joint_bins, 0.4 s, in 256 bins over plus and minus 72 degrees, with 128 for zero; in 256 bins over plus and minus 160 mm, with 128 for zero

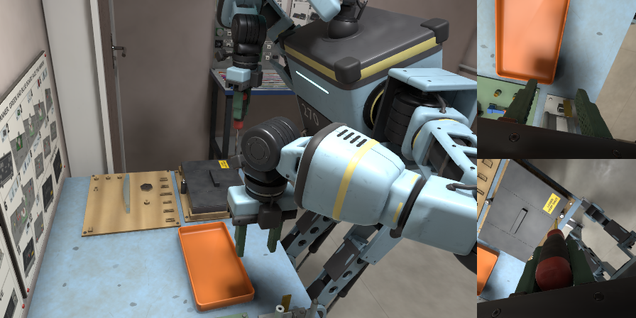R joints 161 24 -113 131 -57 62 135, 309 -72 1058, 1 3 -100, -70 -71 -3, 29. L joints 113 71 -88 126 -90 91 -35, 392 321 959, 0 0 -100, -100 2 0, 50. Torso joints 430. Base. Camera 599 758 1399, -30 -82 -48, -95 29 9

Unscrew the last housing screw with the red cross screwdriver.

124 131 132 129 124 132 145 0 128 128 128 128 128 128 128 117 127 128 128 128
